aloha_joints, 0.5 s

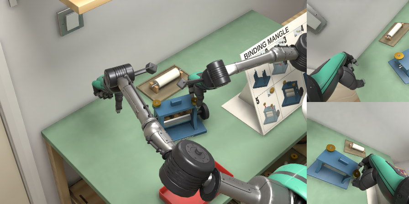R joints 114 10 -87 88 -117 102 -83, 563 39 954, 0 0 -100, 91 -42 0, 21, tips 15 22 124, 15 72 126, 6 43 74, -10 41 66, -21 39 60. L joints -36 138 49 71 120 -52 2, 684 276 1012, 0 0 -100, -96 29 0, 32, tips 15 -15 124, 15 -79 125, 6 -44 74, -10 -40 66, -22 -39 60. Torso joints 154. Base. Camera -108 850 1967, 52 -49 -70, -68 -74 1
[-0.620, 2.411, 0.849, 1.241, 2.094, -0.914, 0.028, 0.33, 0.015, -0.015, 0.124, 0.015, -0.079, 0.125, 0.006, -0.044, 0.074, -0.010, -0.040, 0.066, -0.022, -0.039, 0.060, 1.993, 0.175, -1.516, 1.529, -2.041, 1.786, -1.445, 0.22, 0.015, 0.022, 0.124, 0.015, 0.072, 0.126, 0.006, 0.043, 0.074, -0.010, 0.041, 0.066, -0.021, 0.039, 0.060, 0.154, 0.000, 0.000, 0.000]

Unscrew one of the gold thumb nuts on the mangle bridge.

[-0.620, 2.410, 0.849, 1.241, 2.094, -0.914, 0.028, 0.33, 0.015, -0.015, 0.124, 0.015, -0.080, 0.125, 0.006, -0.043, 0.074, -0.010, -0.040, 0.066, -0.021, -0.039, 0.060, 1.994, 0.178, -1.516, 1.529, -2.041, 1.785, -1.449, 0.15, 0.015, 0.026, 0.125, 0.015, 0.066, 0.126, 0.006, 0.044, 0.074, -0.010, 0.041, 0.066, -0.021, 0.039, 0.060, 0.154, 0.000, 0.000, 0.000]
